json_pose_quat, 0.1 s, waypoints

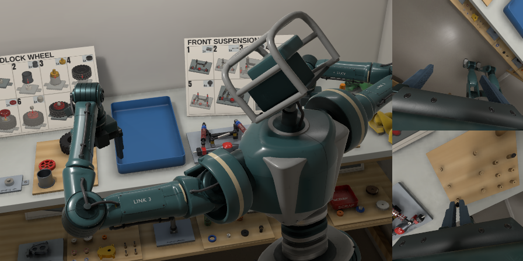R 337 -411 103, 1 -1 -100, -71 -70 0, 9. L 339 372 308, 0 0 -100, 0 -100 0, 110. Base. Camera -733 849 1213, 65 -49 -58, -61 -79 -3
{"right": {"position": [0.337, -0.411, 0.103], "rotation": [0.002, 0.922, -0.386, 0.004], "gripper": 0.009}, "left": {"position": [0.339, 0.372, 0.308], "rotation": [0.000, 1.000, 0.001, 0.000], "gripper": 0.110}, "base": [0.000, 0.000, 0.000]}

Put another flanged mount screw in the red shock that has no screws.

{"right": {"position": [0.388, -0.312, 0.104], "rotation": [-0.002, 0.921, -0.390, -0.002], "gripper": 0.000}, "left": {"position": [0.339, 0.371, 0.308]}}
